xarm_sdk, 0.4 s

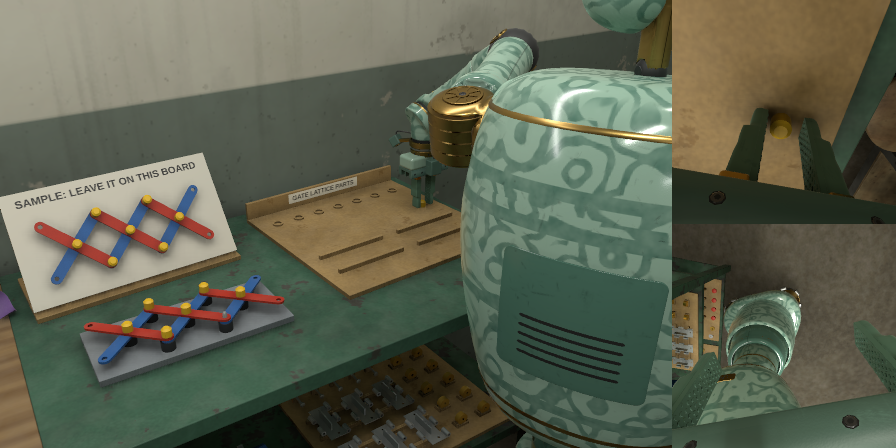R 345 -201 331, 0 0 -100, 0 -100 0, 110. L 462 507 25, 0 0 -100, 93 -37 0, 27. Base. Camera -804 -140 628, 74 53 -42, 57 -82 -3
right.set_servo_cartesian([344.8, -201.2, 331.3, -180.0, 0.1, 0.0])
right.set_gripper_position(850)
left.set_servo_cartesian([462.0, 506.9, 24.7, 179.9, 0.1, 68.1])
left.set_gripper_position(212)
base.move(0.0, 0.0, 0.0)

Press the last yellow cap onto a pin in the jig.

right.set_servo_cartesian([344.2, -201.2, 331.6, -180.0, 0.1, 0.0])
left.set_servo_cartesian([460.2, 507.1, 25.2, 179.8, 0.0, 68.1])
left.set_gripper_position(3)
